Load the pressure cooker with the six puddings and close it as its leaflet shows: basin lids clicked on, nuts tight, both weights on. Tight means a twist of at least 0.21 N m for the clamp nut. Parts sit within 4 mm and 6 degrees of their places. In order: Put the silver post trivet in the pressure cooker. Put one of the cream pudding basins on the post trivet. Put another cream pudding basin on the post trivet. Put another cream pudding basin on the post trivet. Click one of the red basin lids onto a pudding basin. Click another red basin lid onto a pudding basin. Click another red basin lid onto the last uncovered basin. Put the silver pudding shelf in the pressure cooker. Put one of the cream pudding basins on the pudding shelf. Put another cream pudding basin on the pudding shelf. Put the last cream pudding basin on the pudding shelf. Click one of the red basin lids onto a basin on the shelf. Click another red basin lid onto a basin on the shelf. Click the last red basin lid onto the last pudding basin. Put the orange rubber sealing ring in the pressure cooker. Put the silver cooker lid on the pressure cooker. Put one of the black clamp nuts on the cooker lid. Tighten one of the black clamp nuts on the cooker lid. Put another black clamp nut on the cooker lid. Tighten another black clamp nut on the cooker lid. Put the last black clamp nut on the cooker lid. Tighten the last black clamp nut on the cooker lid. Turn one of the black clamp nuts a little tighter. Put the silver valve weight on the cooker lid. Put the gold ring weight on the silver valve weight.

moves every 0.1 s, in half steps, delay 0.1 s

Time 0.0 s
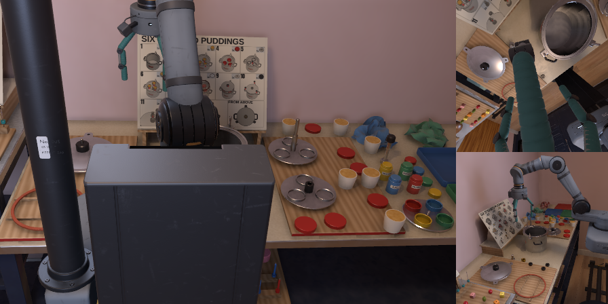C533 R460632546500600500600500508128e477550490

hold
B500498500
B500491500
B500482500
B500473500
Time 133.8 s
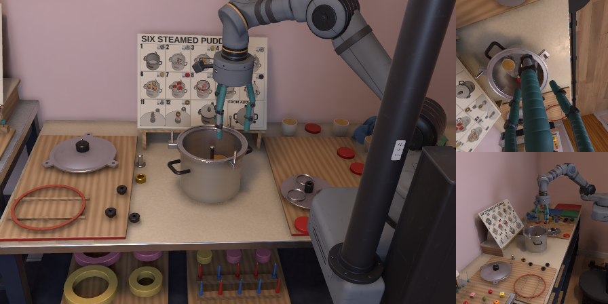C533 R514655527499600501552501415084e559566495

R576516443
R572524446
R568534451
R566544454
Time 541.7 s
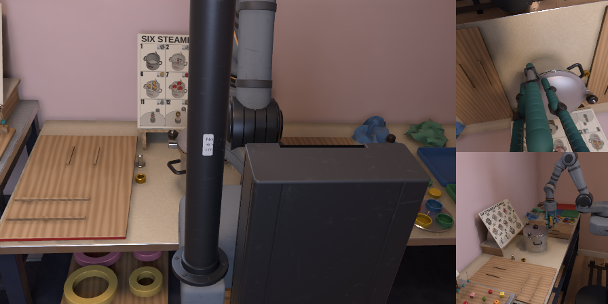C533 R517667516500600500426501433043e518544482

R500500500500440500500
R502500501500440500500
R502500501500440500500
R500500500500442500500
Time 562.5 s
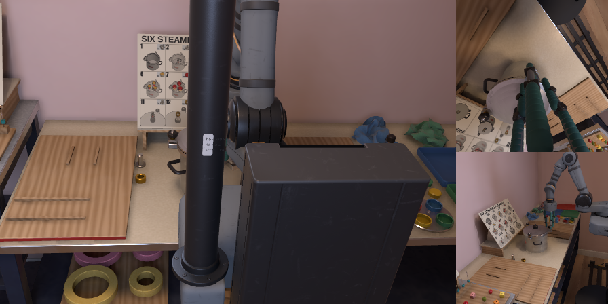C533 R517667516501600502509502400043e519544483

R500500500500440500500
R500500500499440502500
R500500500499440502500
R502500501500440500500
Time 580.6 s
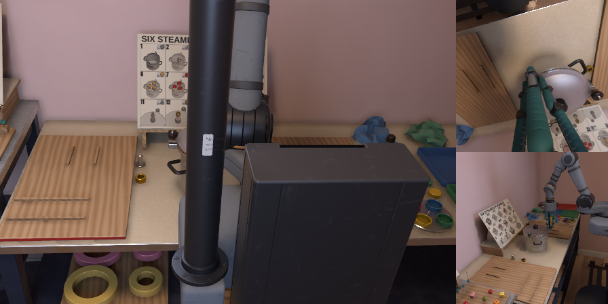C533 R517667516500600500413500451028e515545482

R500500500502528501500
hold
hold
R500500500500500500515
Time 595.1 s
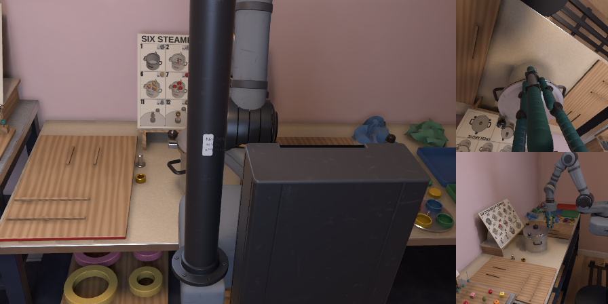C533 R517667516501600501474501404028e516545482

hold
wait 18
R500500500500504500500
R500500500500512500500
R500500500500522500500
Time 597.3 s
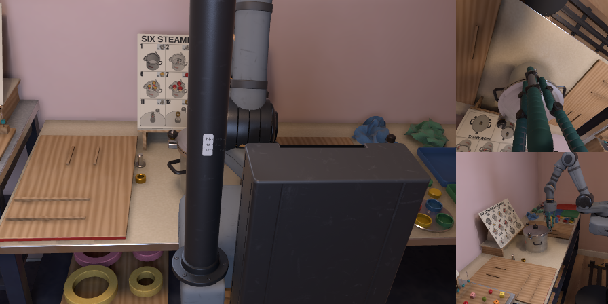C533 R517667516501600501472501404028e516545482

R500500500500498500500
hold
hold
R500500500500496500500
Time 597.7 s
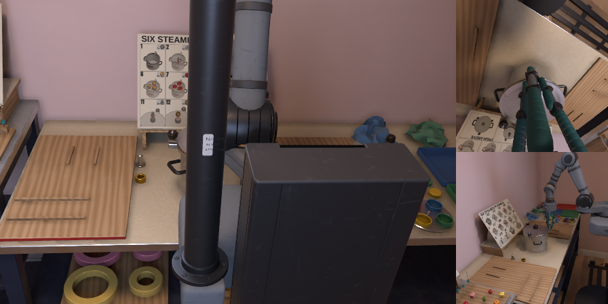C533 R517667516501600501471501404028e516545482

hold
R500500500500498500515
hold
R500500500500498500500
hold
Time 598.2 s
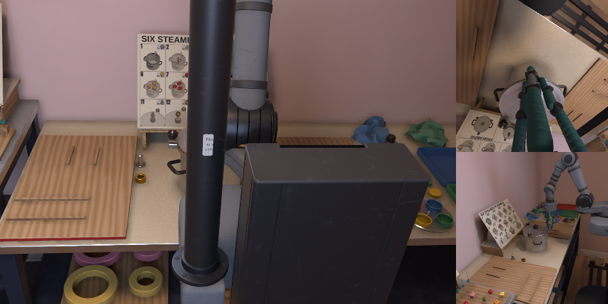C533 R517667516501600501471501404032e516545482

hold
hold
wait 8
R500482500
R500464500
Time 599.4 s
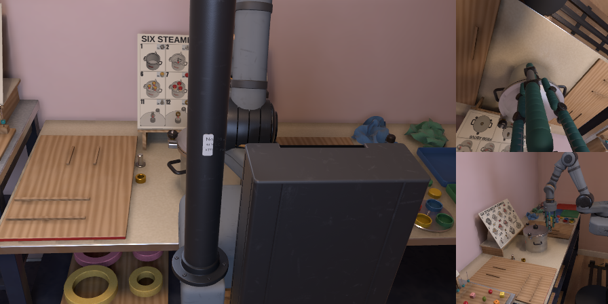C533 R517667516501600501472501404043e516545482

R498454499
R493456501500498500500
R484466506500488500500
R476480508498476499500
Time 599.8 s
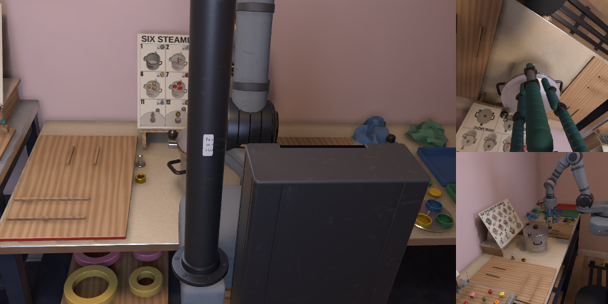C533 R516658516501600501472502404043e516542475

R471490510498468499500
R465498512500464500500
R464500514499464502500
R464500516499464502500
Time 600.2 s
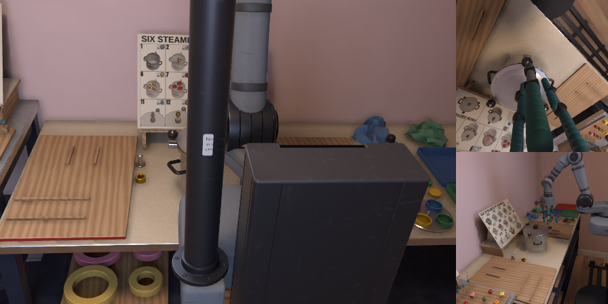C533 R510655519501600501495501400043e514542474

R464500516500464500500
R464500514500464500500
R465498517500464500500
R466500519500464500500
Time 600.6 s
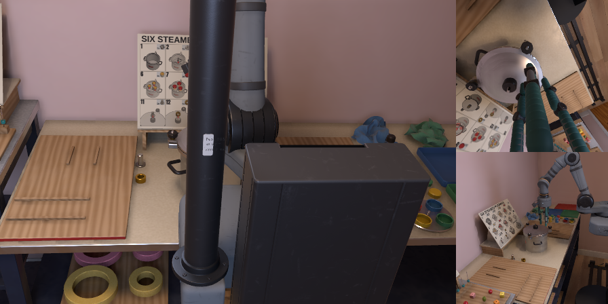C533 R502655522501600501523500403043e511543478

R465500518499464502500
R463498518499464502500
R465498518501464503500
R466502519502462501500
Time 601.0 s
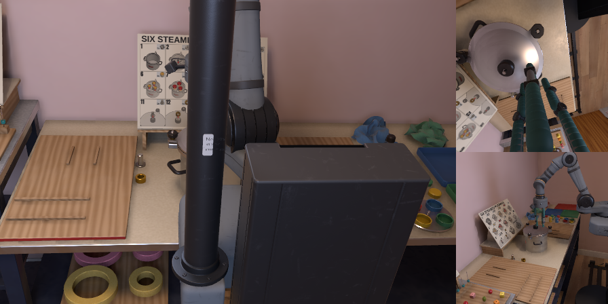C533 R494655526501600500549500413043e507545482

R466500519500464500500
R465500521499464502500
R467500522501464503500
R467500522502464501500
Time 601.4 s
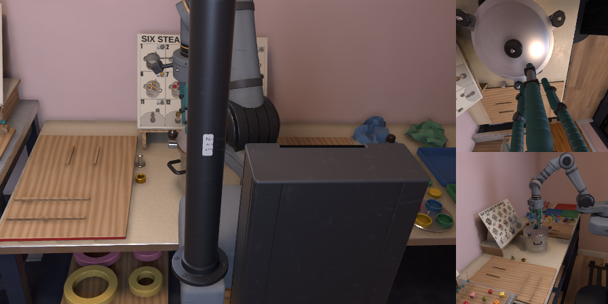C533 R487655531501600500572500430043e504547486

R467500522500464500500
R467500522500464500500
R469500523500464500500
R470502521499466502500
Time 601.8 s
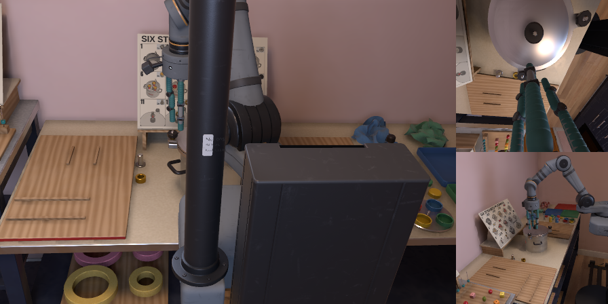C533 R479655536501600500588499453043e500550490

R476514517501472503500
R483524512502482501500
R493526505500492500500
R497522501
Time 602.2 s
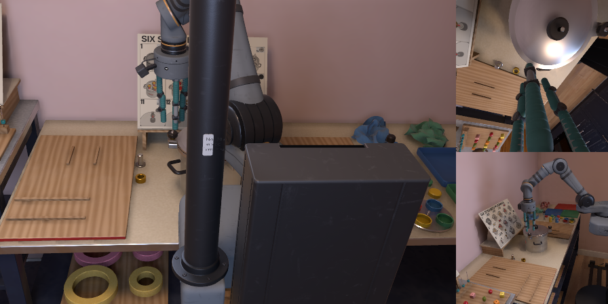C533 R474658539500600500596500473043e497554494

R500512500
hold
hold
R500510500
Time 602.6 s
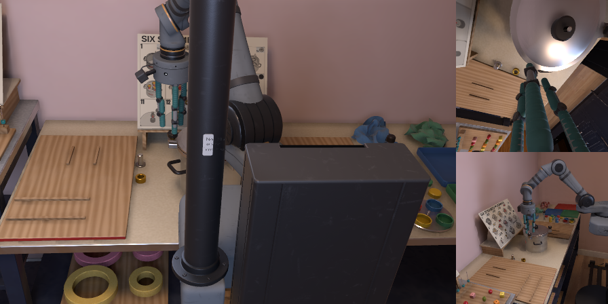C533 R474661540500600500596500474043e497555495

R500522500
R500526500
R499522502
R500518500
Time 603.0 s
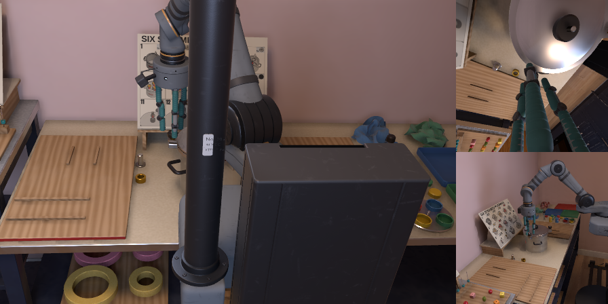C533 R474665540500600500596500474043e496557497

R500516500
hold
hold
hold
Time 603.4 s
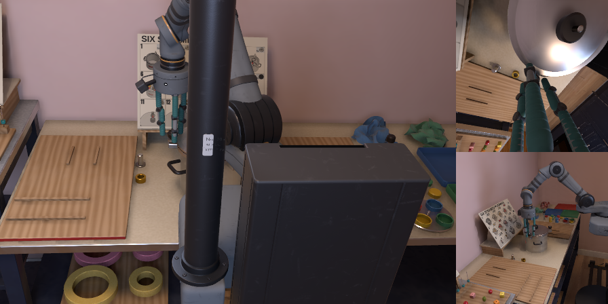C533 R474668540500600500596500474043e495558498

R502500501500500500460
R502500501500500500460
R500500500500500500460
R500500500500500500461
hold
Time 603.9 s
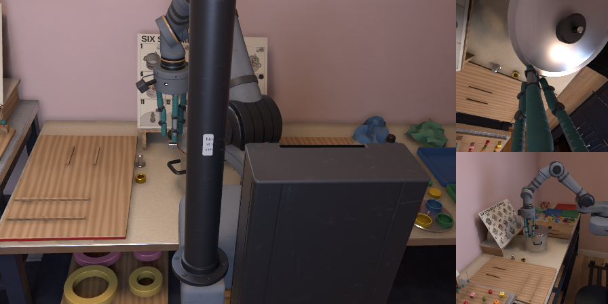C533 R474668540500600500596500474031e495558498

hold
hold
hold
hold
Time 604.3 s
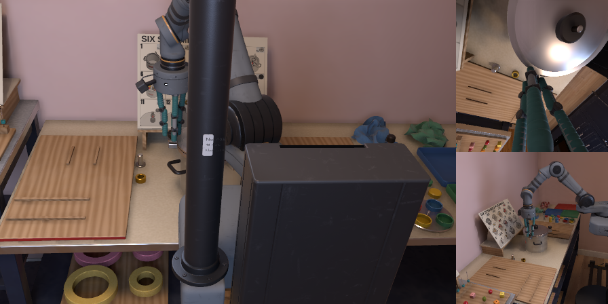C533 R474668540500600500596500474028e495558498

R500500500
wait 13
R500500500502506501500
R500500500502520501500
R500500500500528500500
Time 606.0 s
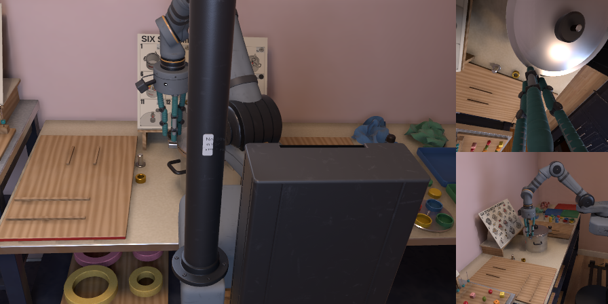C533 R474668540500600500595500470028e495558498

R500500500500530500500
R500500500500530500500
R500500500500530500500
R500500500500530500500
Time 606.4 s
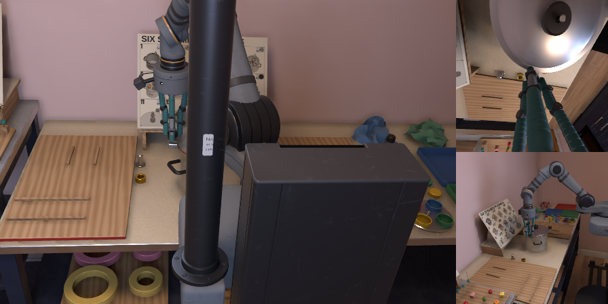C533 R474668540500600500586500449028e495558498

R500500500500530500500
R500500500500530500500
R500500500500530500500
R500500500500530500500
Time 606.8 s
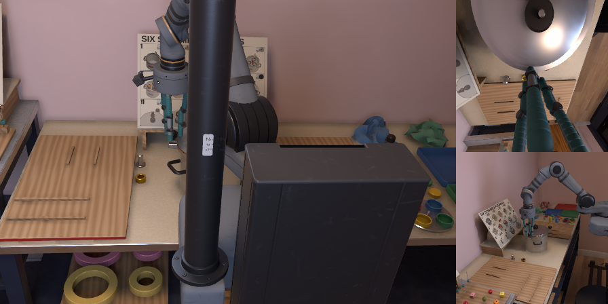C533 R474668540500600500572500430028e494558497

R500500500500530500500
R500500500500530500500
R500500500500530500500
R500500500500530500500
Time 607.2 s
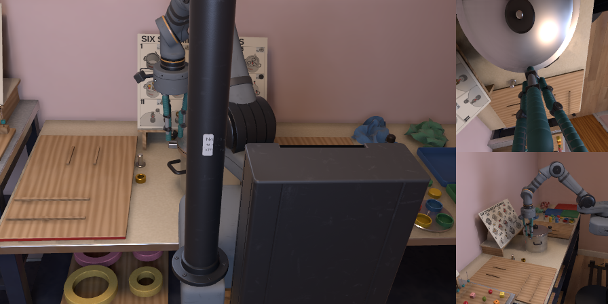C533 R474668540500600500554500416028e494558497

R500500500500532500500
R500500500500532500500
R500500500500532500500
R500500500500524500500
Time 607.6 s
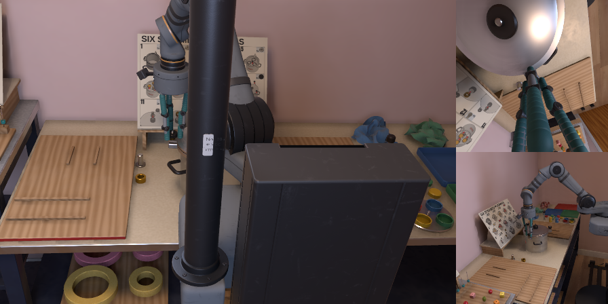C533 R474668540500600500533500406028e493558497

R500500500500494500500
hold
hold
hold
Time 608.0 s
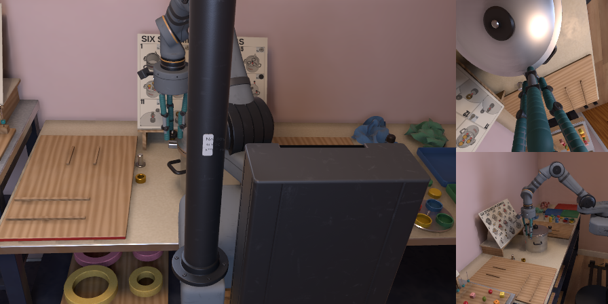C533 R474668540500600500532500405028e493558497

hold
R500500500500500500516
hold
hold
hold
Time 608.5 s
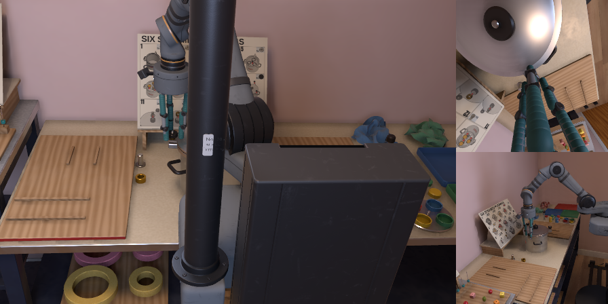C533 R474668540500600500532500405038e493558497

hold
hold
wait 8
R500500500500494500500
R500500500500472500500
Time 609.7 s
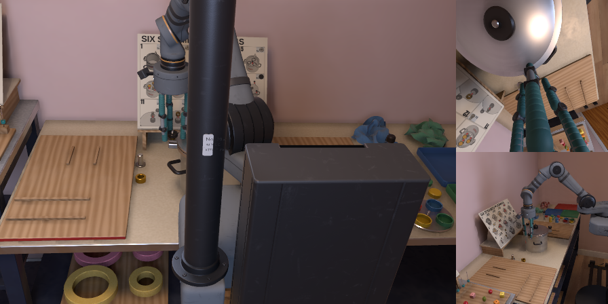C533 R474668540500600500533500406044e493558497

R500500500500450500500
R502500501500440500500
R500500500500440500500
R500500500500440500500
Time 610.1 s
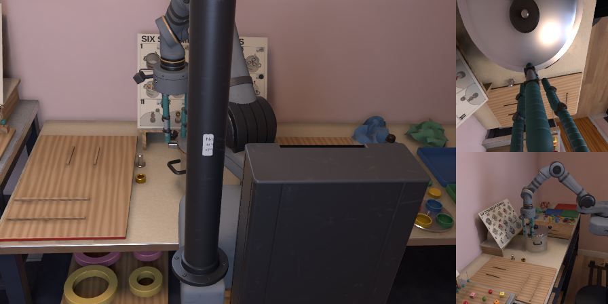C533 R474668540500600500565500424044e494558497

R500500500500440500500
R499500502500440500500
R499500502500440500500
R500500500500446500500
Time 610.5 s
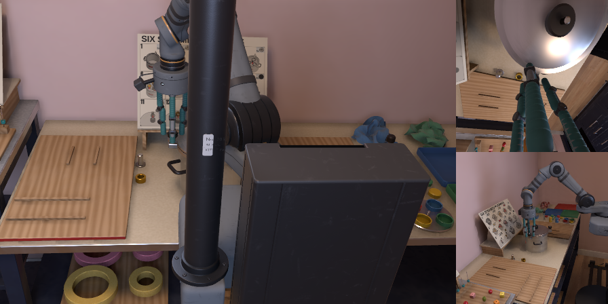C533 R474668540500600500592500462044e495558498

R500500500500468500500
hold
hold
hold
hold
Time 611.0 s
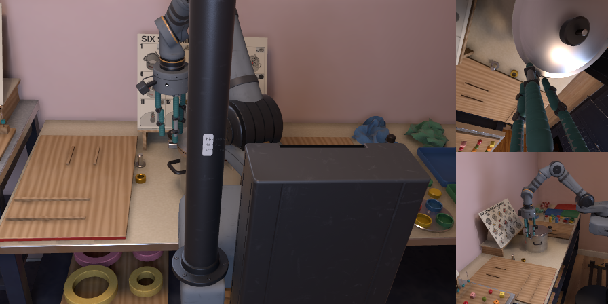C533 R474668540501600501598500481044e495558498

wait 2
R500500500500500500460
R500500500500500500460
R500500500500500500460
R500500500500500500464
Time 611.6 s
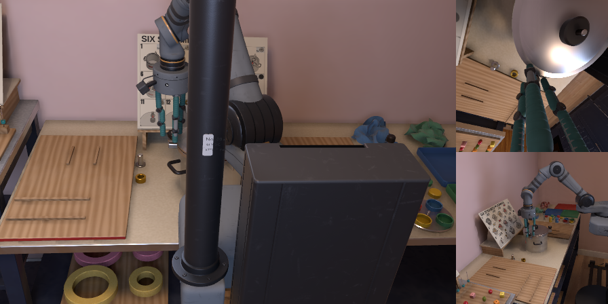C533 R474668540500600500598500481036e495558498

hold
hold
hold
hold
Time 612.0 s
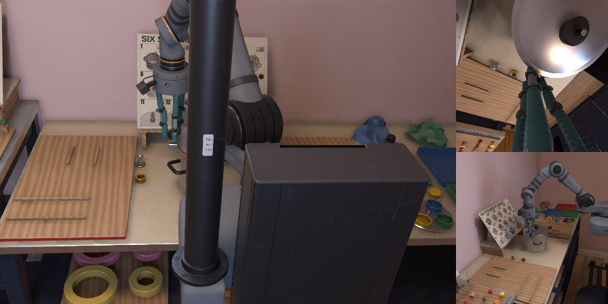C533 R474668540501600500598500481028e495558498

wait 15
R500500500500502500500
R500500500500510500500
R500500500500520500500
R500500500500522500500
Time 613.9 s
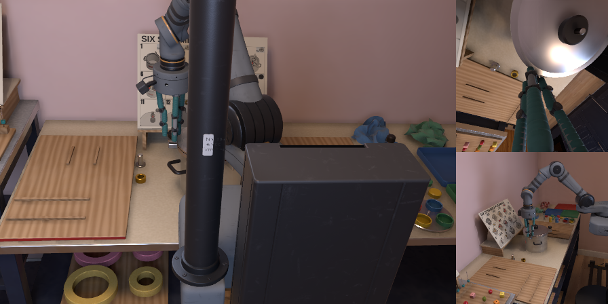C533 R474668540501600500597500477028e495558498

R500500500500492500500
hold
hold
hold
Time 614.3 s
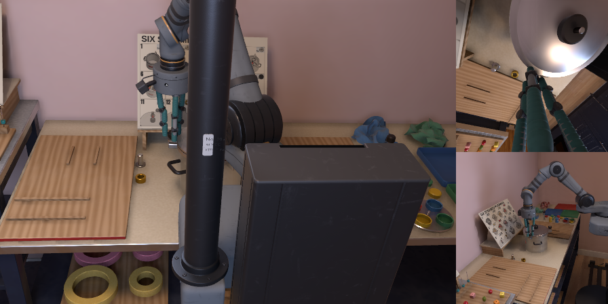C533 R474668540500600500597500477028e495558498

hold
R500500500500498500516
hold
hold
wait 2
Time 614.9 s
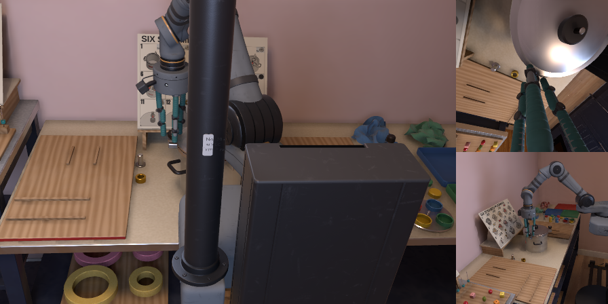C533 R474668540500600500597500478042e495558498

hold
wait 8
R500484500
R497466501
R496458503
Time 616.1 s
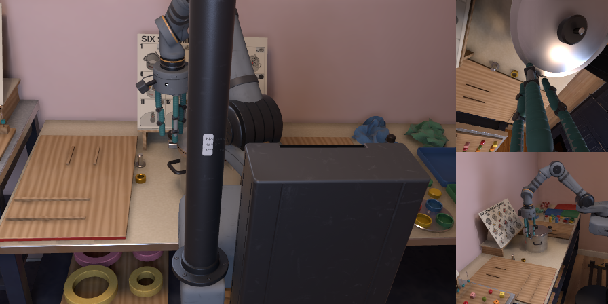C533 R474667540500600500598500478044e496557497

R492462507500496500500
R475476524500484500500
R459496536498474499500
R449508542498470499500
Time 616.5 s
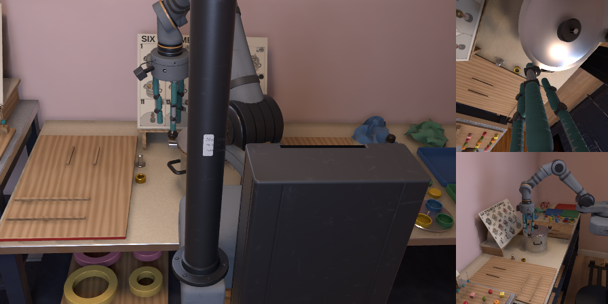C533 R471659542500600501599500483044e496557496

R445512545500468500500
R449516542502468501500
R452520539502468501488
R458526537502468501500
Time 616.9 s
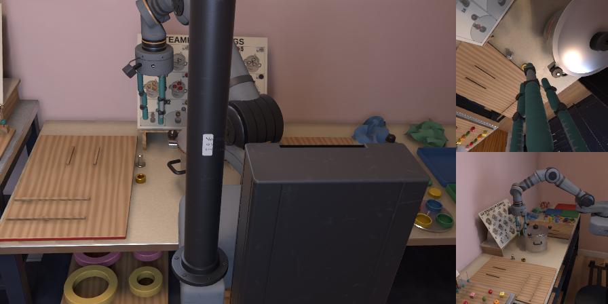C533 R460661552501600500600499507044e488568504

R461534535502468501500
R469544527501468503500
R474552523501468503500
R479560521502468501500
